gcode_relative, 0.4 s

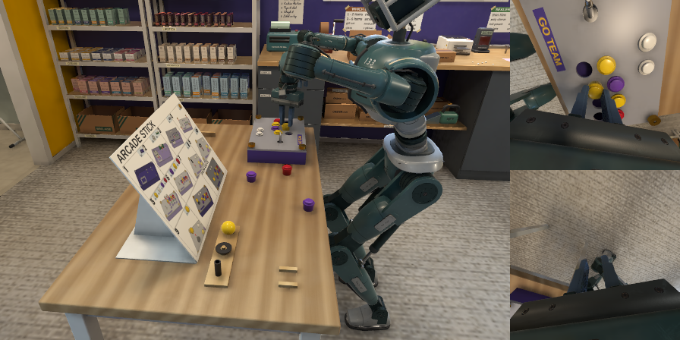R 310 -410 122, 0 0 -100, -79 -61 0, 25. L 379 -15 85, 0 0 -100, 90 -43 0, 24. Base. Camera 378 1232 572, 8 -87 -49, -100 -10 0

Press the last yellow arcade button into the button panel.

T2 G91 G1 X0.0 Y-0.4 Z-9.3 A0.0 B0.0 C0.0 S0.0
